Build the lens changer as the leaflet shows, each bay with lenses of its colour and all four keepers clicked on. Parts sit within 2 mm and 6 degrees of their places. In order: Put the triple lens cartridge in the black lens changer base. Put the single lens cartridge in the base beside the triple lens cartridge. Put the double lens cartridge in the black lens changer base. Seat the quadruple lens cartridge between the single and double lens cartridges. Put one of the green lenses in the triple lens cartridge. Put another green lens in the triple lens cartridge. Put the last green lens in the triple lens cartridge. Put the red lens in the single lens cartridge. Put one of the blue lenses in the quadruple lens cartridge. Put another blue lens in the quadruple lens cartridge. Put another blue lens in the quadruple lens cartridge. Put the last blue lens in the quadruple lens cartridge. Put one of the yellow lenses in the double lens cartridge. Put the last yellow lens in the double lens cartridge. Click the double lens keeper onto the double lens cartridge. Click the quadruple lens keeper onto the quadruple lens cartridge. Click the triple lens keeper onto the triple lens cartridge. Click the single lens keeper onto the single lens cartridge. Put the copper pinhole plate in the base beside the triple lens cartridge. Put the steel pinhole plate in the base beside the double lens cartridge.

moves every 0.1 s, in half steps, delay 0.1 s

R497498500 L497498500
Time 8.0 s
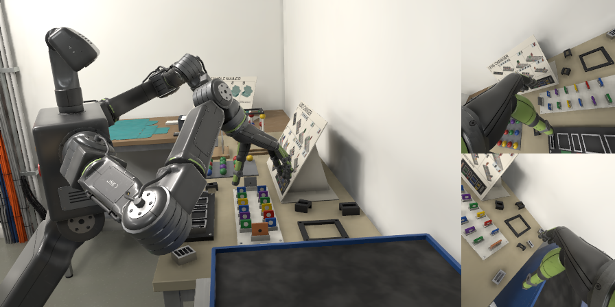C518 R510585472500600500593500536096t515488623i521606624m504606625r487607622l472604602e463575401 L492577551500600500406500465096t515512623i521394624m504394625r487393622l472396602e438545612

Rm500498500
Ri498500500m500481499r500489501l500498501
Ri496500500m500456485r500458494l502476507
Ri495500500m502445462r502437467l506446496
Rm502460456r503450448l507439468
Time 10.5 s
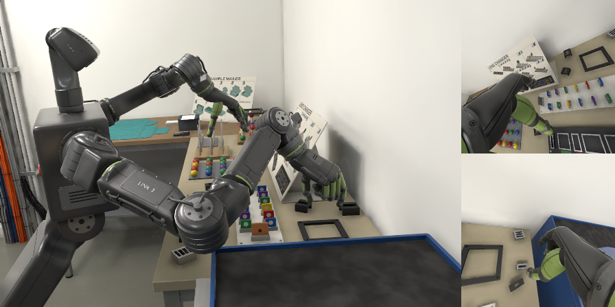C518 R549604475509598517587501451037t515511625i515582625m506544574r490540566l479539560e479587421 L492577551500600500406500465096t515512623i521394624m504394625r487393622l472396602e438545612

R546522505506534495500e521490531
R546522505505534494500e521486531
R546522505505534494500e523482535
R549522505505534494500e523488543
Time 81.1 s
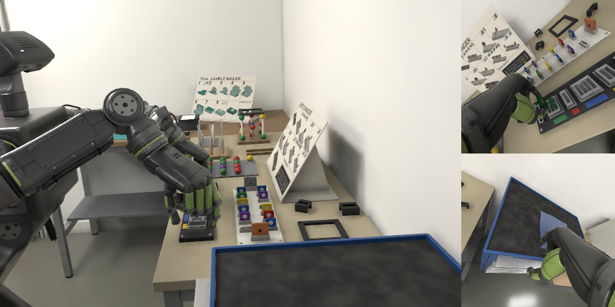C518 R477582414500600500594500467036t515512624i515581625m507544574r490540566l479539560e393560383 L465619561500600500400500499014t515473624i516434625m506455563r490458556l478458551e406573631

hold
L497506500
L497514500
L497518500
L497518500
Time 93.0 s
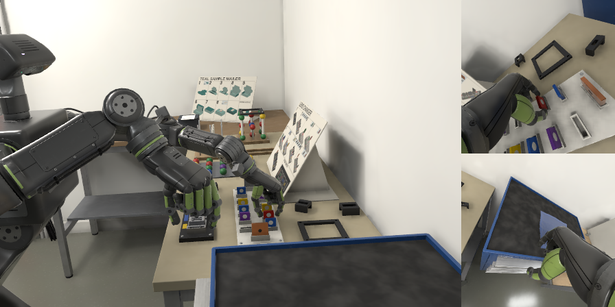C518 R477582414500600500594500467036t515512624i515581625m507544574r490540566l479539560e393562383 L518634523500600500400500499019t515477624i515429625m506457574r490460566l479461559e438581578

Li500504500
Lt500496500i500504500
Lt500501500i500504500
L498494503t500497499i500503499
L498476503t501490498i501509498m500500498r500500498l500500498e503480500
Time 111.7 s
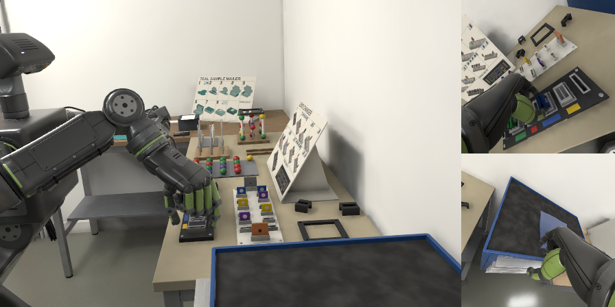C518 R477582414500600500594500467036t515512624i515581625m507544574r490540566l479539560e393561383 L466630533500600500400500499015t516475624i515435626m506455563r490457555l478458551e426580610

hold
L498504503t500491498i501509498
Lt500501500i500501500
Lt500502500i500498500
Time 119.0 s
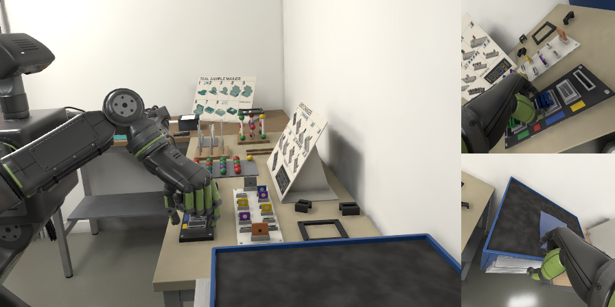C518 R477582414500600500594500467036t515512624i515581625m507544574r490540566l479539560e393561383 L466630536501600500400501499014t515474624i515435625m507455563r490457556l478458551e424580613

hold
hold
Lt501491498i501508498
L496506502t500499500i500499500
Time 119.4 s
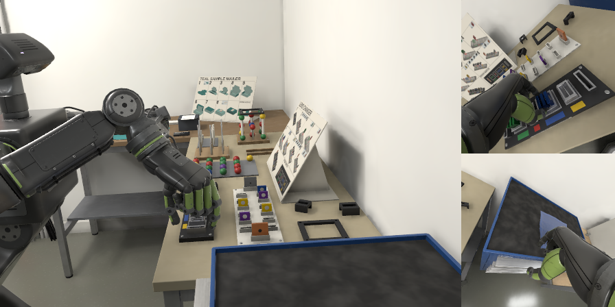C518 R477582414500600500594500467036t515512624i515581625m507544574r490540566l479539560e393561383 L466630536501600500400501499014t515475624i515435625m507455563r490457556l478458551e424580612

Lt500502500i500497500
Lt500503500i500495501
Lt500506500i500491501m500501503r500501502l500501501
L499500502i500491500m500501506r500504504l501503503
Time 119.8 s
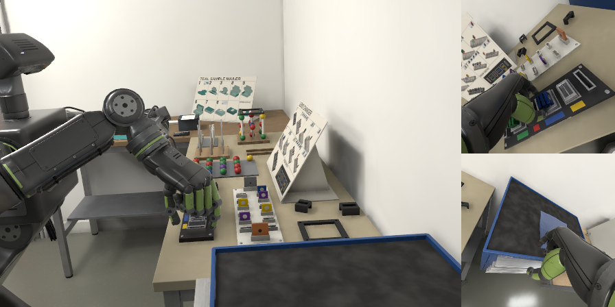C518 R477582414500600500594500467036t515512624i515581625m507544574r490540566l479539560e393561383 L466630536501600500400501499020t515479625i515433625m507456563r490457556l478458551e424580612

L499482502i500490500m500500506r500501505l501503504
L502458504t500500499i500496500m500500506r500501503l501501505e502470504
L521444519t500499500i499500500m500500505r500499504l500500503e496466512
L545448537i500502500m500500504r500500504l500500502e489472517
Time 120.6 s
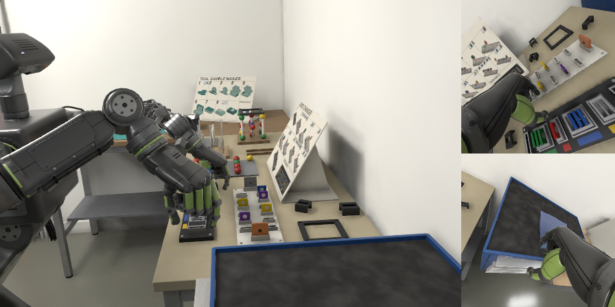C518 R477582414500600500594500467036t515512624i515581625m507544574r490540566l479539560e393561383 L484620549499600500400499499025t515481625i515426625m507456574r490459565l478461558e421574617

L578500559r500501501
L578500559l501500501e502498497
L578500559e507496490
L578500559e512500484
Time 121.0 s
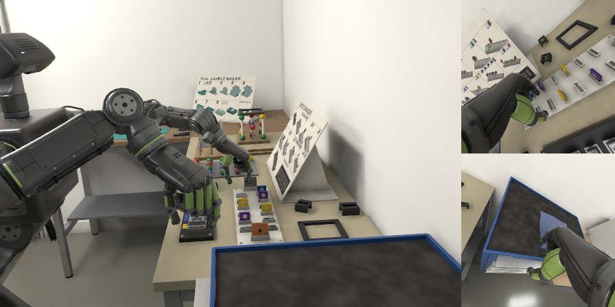C518 R477582414500600500594500467036t515512624i515581625m507544574r490540566l479539560e393561383 L500620560499600500400499500025t515481625i515426625m507456574r490460566l479461559e421574617

L572506555e516506479
L562514547e518508476
L541528532
L521542519
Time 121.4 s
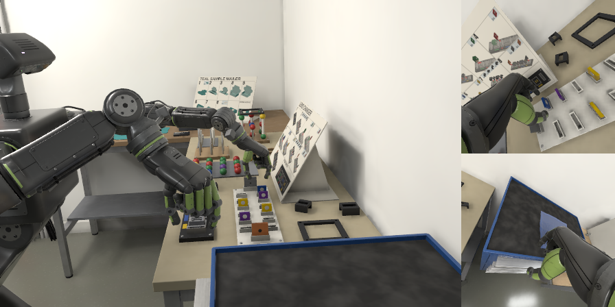C518 R477582414500600500594500467036t515512624i515581625m507544574r490540566l479539560e393561383 L517624572499600500400499499025t515481625i515426625m507456574r490460566l479461560e425575612

L507544508
L500536503
L497526500
L497516500
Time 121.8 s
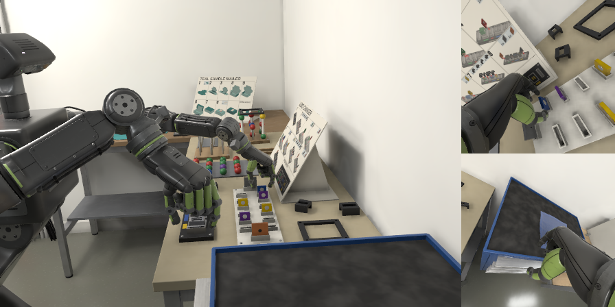C518 R477582414500600500594500467036t515512624i515581625m507544574r490540566l479539560e393561383 L518632573500600500400500499025t515481625i515426625m507456574r490460566l479461560e425578611

hold
hold
L499498502
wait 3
L497498500t500494500i500505500
L498500499
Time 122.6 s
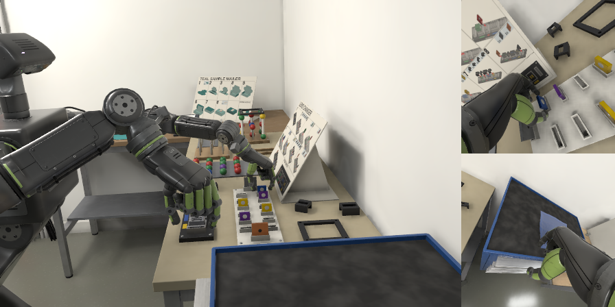C518 R477582414500600500594500467036t515512624i515581625m507544574r490540566l479539560e393561383 L518633573500600500400500499025t515481625i515426625m507456574r490460566l479461560e425580611

Lt500494500i500505500
Lt500495500i500505500
Lt500498500i500505500
Lt500500499i500505500
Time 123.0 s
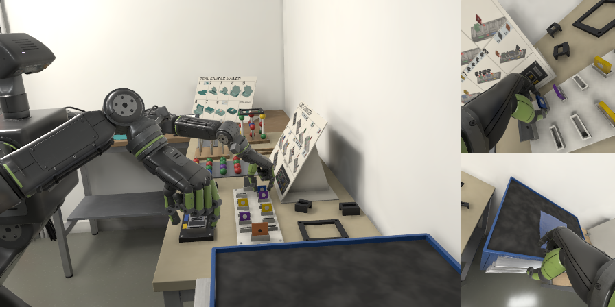C518 R477582414500600500594500467036t515512624i515581625m507544574r490540566l479539560e393561383 L518634573500600500400500499016t515475625i515431625m507456574r490460566l479461560e425580610

Lt500495499i500504499
L499494502t501487497i501509497m500500498r500500498l500500498
L497474500t501480495i502515495m500500497r500500497
L496450499t502481495i503516495m500500497r500500497l501500497
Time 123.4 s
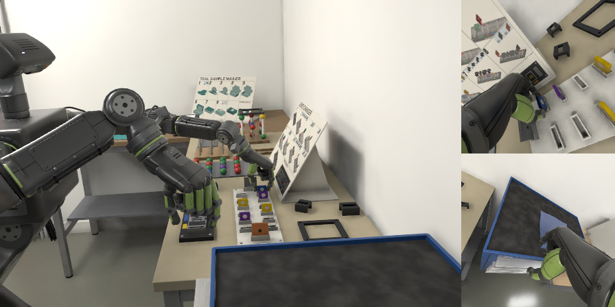C518 R477582414500600500594500467036t515512624i515581625m507544574r490540566l479539560e393561383 L518633573500600500400500499014t515474624i515434625m507456573r490460565l479461559e425579610

L488424496m500500497r500500497e500462507
L477412487m500500497r500500497l501500498
L450436470m500500497r500500497l500500498
L422470451m500500497r500500497l500500498
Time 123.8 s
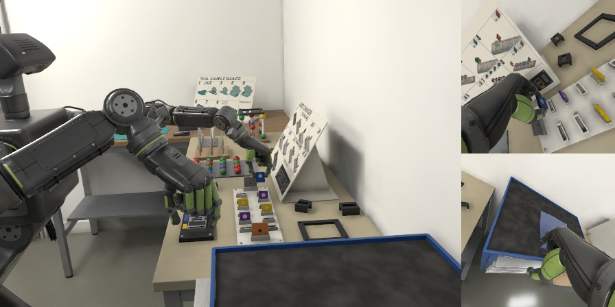C518 R477582414500600500594500467036t515512624i515581625m507544574r490540566l479539560e393561383 L516619571500600500400500499013t515473624i516434625m507456570r490460562l479461556e425573612

L410490444
L410496444m500500497r500499497l500499498
L408500442e492494511
L408500442m500500497l500499498
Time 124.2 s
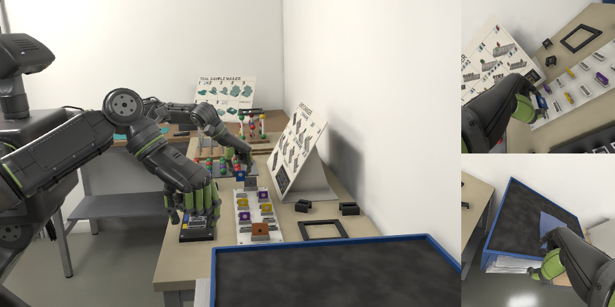C518 R477582414500600500594500467036t515512624i515581625m507544574r490540566l479539560e393562383 L495615558501600500400501499013t515473624i516434625m507456566r490460558l479460553e420571618

L411500445
L417498447m500499498r499499499l500499499
L426502451
L438502460
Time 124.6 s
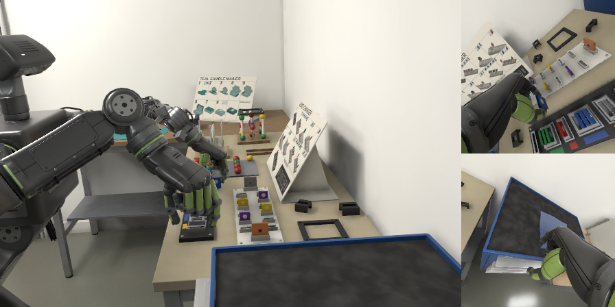C518 R477582414500600500594500467036t515512624i515581625m507544574r490540566l479539560e393562383 L476615546501600500400501499014t515473624i516434625m507455563r490459557l478459552e421571618

L452506471r500498499l500499499
L464512478
L477514487
L488512496
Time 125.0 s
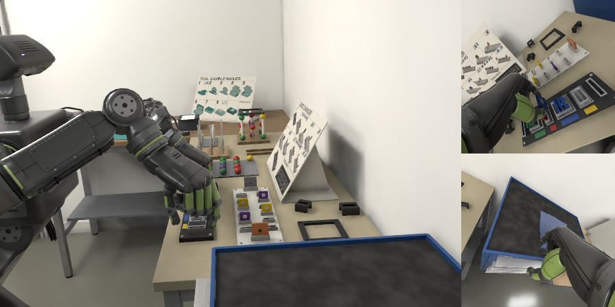C518 R477582414500600500594500467036t515512624i515581625m507544574r490540566l479539560e393562383 L466617540500600500400500499014t515473624i516434625m507455563r490457556l478458551e423573615

L494508501
hold
hold
L499498502
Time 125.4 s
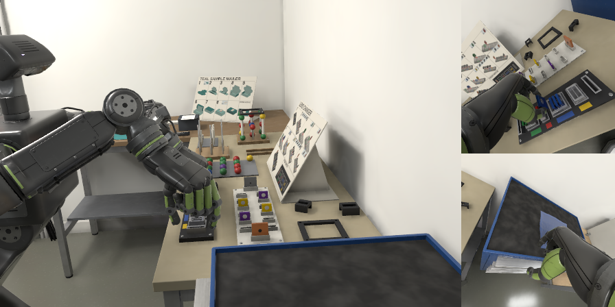C518 R477582414500600500594500467036t515512624i515581625m507544574r490540566l479539560e393562383 L466619539500600500400500499014t515473624i516434625m507455563r490457556l478458551e423573615

hold
hold
Lt503483495
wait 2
L496506502500498500500
L494514501500496500500
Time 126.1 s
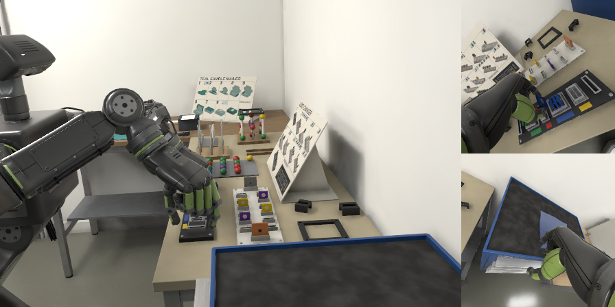C518 R477582414500600500594500467036t515512624i515581625m507544574r490540566l479539560e393562383 L466619539500600500400500499014t516473624i516434625m507455563r490457556l478458551e423574615

L497518500
L499520502
L498520503
L498518503
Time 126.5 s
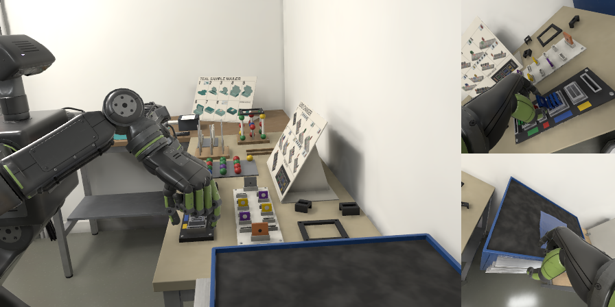C518 R477582414500600500594500467036t515512624i515581625m507544574r490540566l479539560e393562383 L465623539500600500400500498014t516473624i516434625m507455563r490457556l478458551e423576615

L497520500
L499522502
L499522502
L498518503
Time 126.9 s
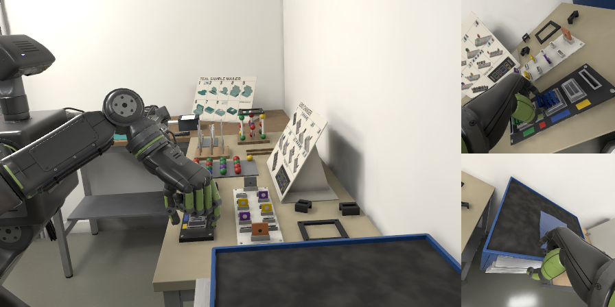C518 R477582414500600500594500467036t515512624i515581625m507544574r490540566l479539560e393562383 L465628539500600500400500498014t516473624i516433625m507455563r490457556l478458551e422579615

L499508502
hold
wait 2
L496504502t501491498i501508498
Lt500499500i500500501
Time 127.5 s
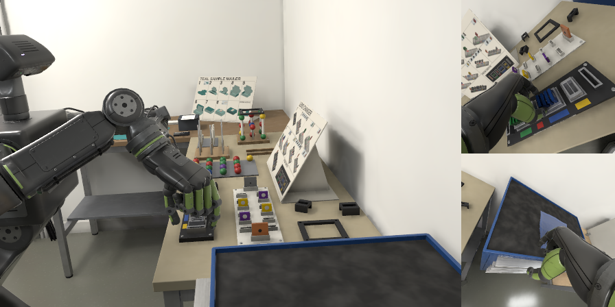C518 R477582414500600500594500467036t515512624i515581625m507544574r490540566l479539560e393562383 L466630539501600500400501498014t516473624i516434625m507455563r490457556l478458551e422580615

Lt500502500i500498500
L498504503t500504500i500497500
Lt500507500i500493500m500501503r500501502l500501501
L499500502t499507500i499492500m500501507r500503504l501502505
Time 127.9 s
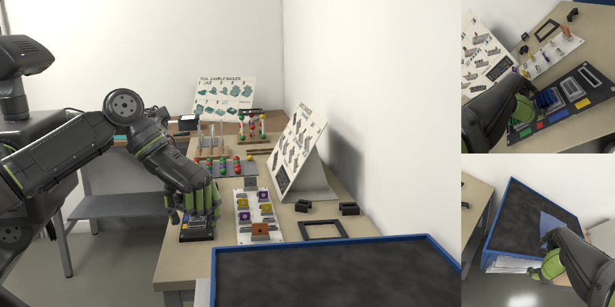C518 R477582414500600500594500467036t515512624i515581625m507544574r490540566l479539560e393562383 L465630539501600500400501498018t516476624i516432625m507455563r490457556l478458551e422580615

L499480502t499505500i499491500m500502507r500501505l500501503
L504458501t499501500i499497500m499500506r500501503l501502505
L527446501t500499500i500501500m499500505r500500502l500500503e510468490
L555450497r500500502e516470482
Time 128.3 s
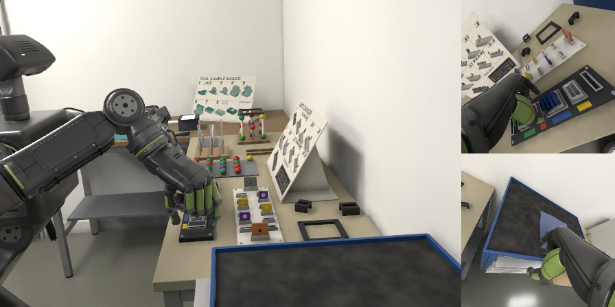C518 R477582414500600500594500467036t515512624i515581625m507544574r490540566l479539560e393562383 L468623539500600500400500497026t515481624i515424625m506457572r490459561l478460556e423576614

L579468495m500500502r500500502l500500502e521484473
L594490496r500500502e524496465
L600500498r500500502e525500461
L597500498r500500502l501500501e526502457
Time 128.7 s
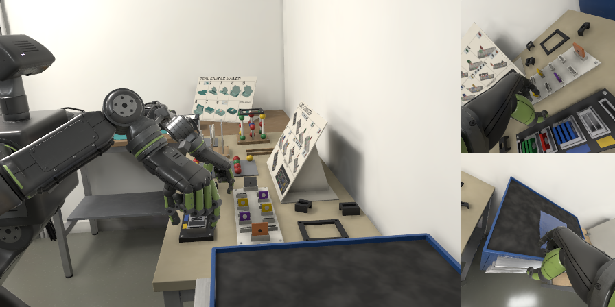C518 R477582414500600500594500467036t515512624i515581625m507544574r490540566l479539560e393562383 L488620537499600500400499498025t515481624i515425625m506457574r490459564l478460558e428574607

L596500496500502497500r500500502e526500452
L596502496l501501501e527504445
L588504497r500501501e525502444
L578512499
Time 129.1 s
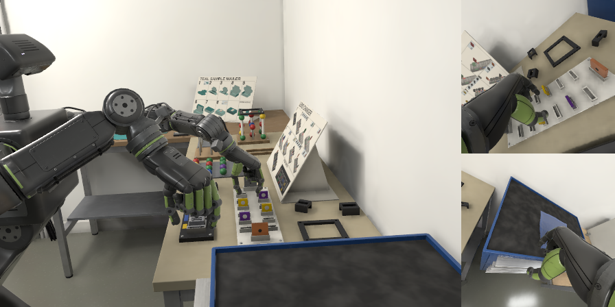C518 R477582414500600500594500467036t515512624i515581625m507544574r490540566l479539560e393562383 L510620536499600500400499499025t515481624i515425625m506457574r490459566l479461560e434574595

L554530501
L530544500
L512546501
L500538503
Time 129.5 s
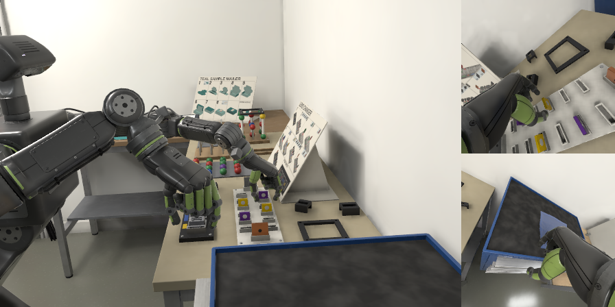C518 R477582414500600500594500467036t515512624i515581625m507544574r490540566l479539560e393562383 L518629536499600500400499499025t515481624i515425625m506457574r490460566l479461560e436578588

L498526503
L498516503
hold
hold
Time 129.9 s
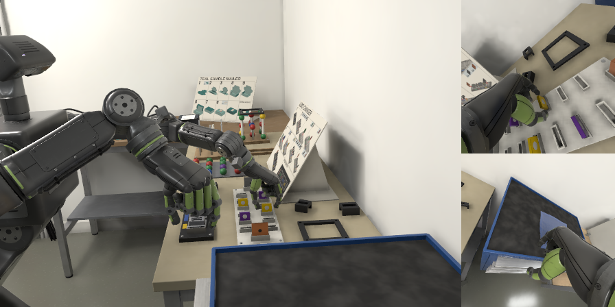C518 R477582414500600500594500467036t515512624i515581625m507544574r490540566l479539560e393562383 L518633536500600500400500499025t515481624i515425625m506457574r490460566l479461560e436580588

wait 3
L497498500t500495500i500505500
L498498499
L498498499500502500500t500495500i500505500
Lt500496500i500505500
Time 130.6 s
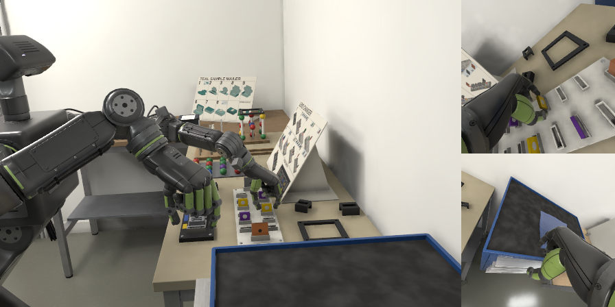C518 R477582414500600500594500467036t515512624i515581625m507544574r490540566l479539560e393562383 L518633535500600500400500499019t515477624i515429625m506457574r490460566l479461560e436581588

Lt500496500i500505500
Lt500501500i500505500
Lt500499500i500501500
L499496502t500492498i500507498m500500499r500500499l500500499
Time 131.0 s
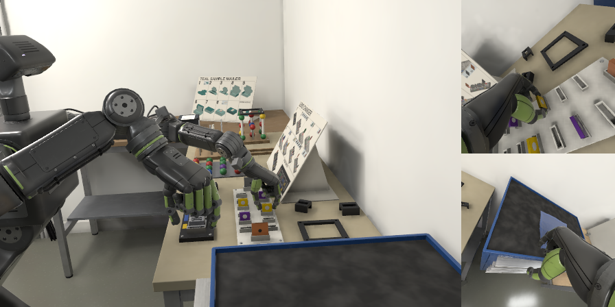C518 R477582414500600500594500467036t515512624i515581625m507544574r490540566l479539560e393562383 L518633535500600500400500499016t515476625i515433626m506457574r490460566l479461560e436581588

L497478500t501484496i501512496m500500497r500500497l500500497
L496454502t501481495i502516495
L492428501m500500497r500500497l501500497e501464506
L481416495i503516495m500500497r500500497l501499497e502452507
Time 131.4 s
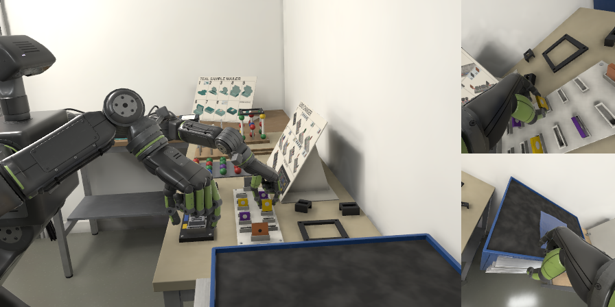C518 R477582414500600500594500467036t515512624i515581625m507544574r490540566l479539560e393562383 L518629535500600500400500499013t515474624i515434625m506457571r490460563l479461557e436579588

Re502498501 L451434485t502483495m500500497e494468518
L420466477m500500497r500500497l500500498e491488528
L408484472m500500497l500500498e487490533
L402500473m500500497r500499497l500500498
